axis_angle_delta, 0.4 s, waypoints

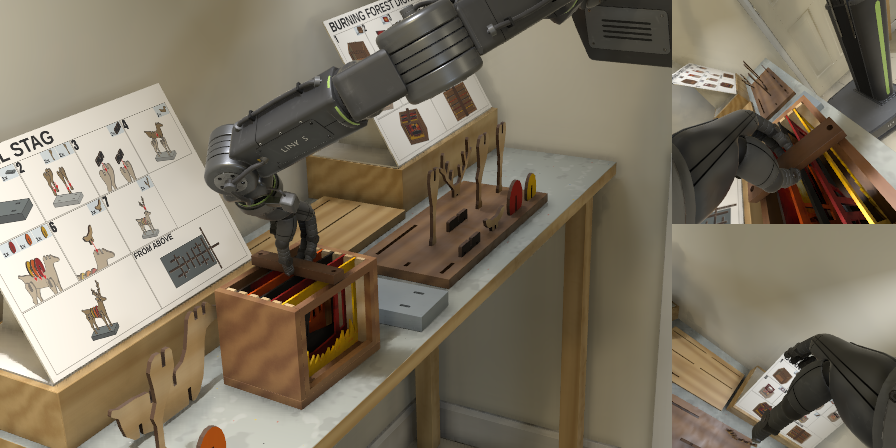R 474 -25 519, 0 0 -100, 100 0 0, 81, tips 13 -10 103, 18 89 104, 3 89 105, -11 90 102, -24 88 86. L 365 471 161, 0 -1 -100, -2 100 -1, 19, tips 12 -22 105, 20 -53 106, 5 -53 105, -8 -35 47, -18 -35 43. Base. Camera -469 1533 763, 54 -75 -38, -82 -57 -5

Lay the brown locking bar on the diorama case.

right position: 0.0 0.0 0.0; rotation: 1.00 0.05 0.02 0.1
left position: 0.0 0.0 -0.2; gripper: 0.4; thumb: 0.2 -1.9 -0.6; index: -0.2 1.1 -0.4; middle: 0.0 0.8 -0.3; ring: 0.0 0.0 0.0; little: 0.1 0.1 0.1
base: 0.0 0.0 0.0
